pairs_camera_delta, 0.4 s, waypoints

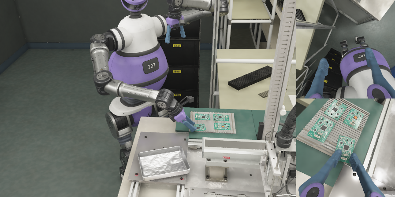R 207 130 1509, 64 61 46, 9 54 -84, 24. L 150 -333 1758, 6 84 54, -81 36 -47, 100. Camera 967, -6 -84 -54

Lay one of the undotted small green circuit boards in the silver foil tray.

R: position x=+1 y=+9 z=+6 rotation rx=+0.1 ry=-0.4 rz=+0.6 grip=-10 | L: position x=+1 y=+1 z=-1 rotation rx=+0.1 ry=+0.0 rz=+0.1
